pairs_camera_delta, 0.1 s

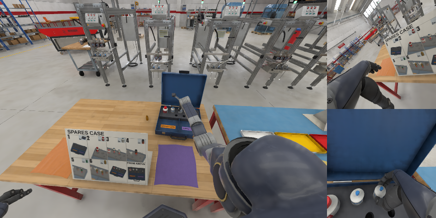R 149 0 951, -25 56 79, 61 -54 58, 29, tips 15 26 124, 24 70 125, 6 69 124, -10 43 56, -22 41 51. L -431 321 334, -12 57 81, 46 76 -46, 96, tips 15 12 123, 21 -106 124, 4 -106 125, -13 -107 122, -28 -104 102. Base. Head -28 42. Camera 704, 0 -74 -67

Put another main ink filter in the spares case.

R: position x=+0 y=+3 z=+3 rotation rx=+0.1 ry=+0.0 rz=+0.0 grip=-15 thumb thumb_x=+2 thumb_y=+21 thumb_z=-6 index index_x=-1 index_y=-9 index_z=-2 middle middle_x=+0 middle_y=-8 middle_z=-2 ring ring_x=+0 ring_y=+0 ring_z=+0 little little_x=+1 little_y=+0 little_z=+0 | L: position x=+0 y=+0 z=+0 | base forward=+0 left=+0 turn_left=+0.0
